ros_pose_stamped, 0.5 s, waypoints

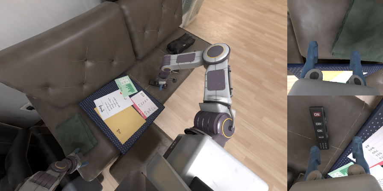R 342 -394 128, 1 0 -100, -64 77 -1, 72. L 368 283 180, 13 -2 -99, 99 -10 13, 72. Base. Camera 198 -41 794, 24 -27 -93, -74 -68 0
right_pose: {position: {x: 0.3423, y: -0.3936, z: 0.1284}, orientation: {x: -0.340, y: 0.940, z: -0.003, w: 0.002}}
right_gripper: {position: 0.0719}
left_pose: {position: {x: 0.3677, y: 0.2832, z: 0.1799}, orientation: {x: 0.741, y: 0.669, z: 0.039, w: 0.050}}
left_gripper: {position: 0.0720}
base: {forward: 0.0000, left: 0.0000, turn_left: 0.000}

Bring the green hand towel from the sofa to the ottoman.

right_pose: {position: {x: 0.2970, y: -0.3376, z: 0.1838}, orientation: {x: -0.494, y: 0.869, z: 0.001, w: 0.000}}
left_pose: {position: {x: 0.3977, y: 0.2848, z: 0.1192}, orientation: {x: 0.760, y: 0.639, z: 0.077, w: 0.091}}
